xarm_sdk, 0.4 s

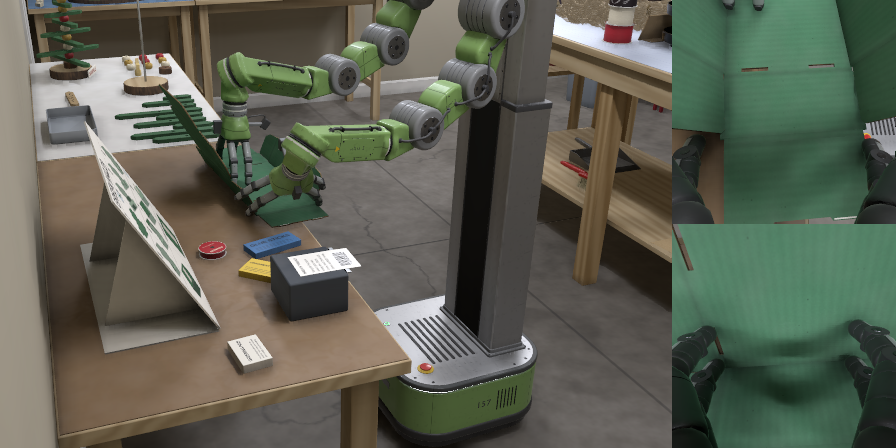R 629 -53 858, 8 1 -100, -1 100 1, 116, tips 17 -67 147, 18 64 148, -18 67 147, -18 -67 147. L 578 178 865, -2 -66 -75, -100 3 0, 126, tips 16 98 130, 18 -100 130, -18 -82 142, -18 83 141. Base. Camera 1093 1733 1574, -35 -84 -42, -92 38 1
right.set_servo_cartesian([628.7, -53.3, 858.0, 179.3, 4.5, -179.2])
right.set_gripper_position(779)
right.move_thumb(16.6, -67.2, 146.9)
right.move_index(18.4, 64.4, 147.7)
right.move_middle(-18.4, 66.9, 147.0)
right.move_ring(-18.4, -66.6, 146.8)
left.set_servo_cartesian([578.0, 178.1, 864.6, -179.9, -41.4, -91.5])
left.set_gripper_position(850)
left.move_thumb(16.2, 98.3, 130.1)
left.move_index(18.4, -99.9, 130.1)
left.move_middle(-18.4, -81.8, 141.8)
left.move_ring(-18.4, 82.9, 141.4)
base.move(0.0, 0.0, 0.0)

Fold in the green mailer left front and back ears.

right.set_servo_cartesian([626.7, -51.6, 837.1, 177.1, 4.6, -180.0])
right.set_gripper_position(678)
right.move_thumb(19.5, -44.7, 151.1)
right.move_index(18.4, 60.9, 148.3)
right.move_middle(-18.4, 66.8, 147.1)
right.move_ring(-18.4, -66.5, 146.8)
left.set_servo_cartesian([584.5, 178.6, 866.6, -180.2, -38.0, -89.4])
left.move_thumb(18.3, 101.0, 127.4)
left.move_index(18.4, -101.6, 128.7)
left.move_middle(-18.4, -63.5, 146.8)
left.move_ring(-18.4, 66.3, 146.7)
base.move(0.0, -0.1, 0.0)
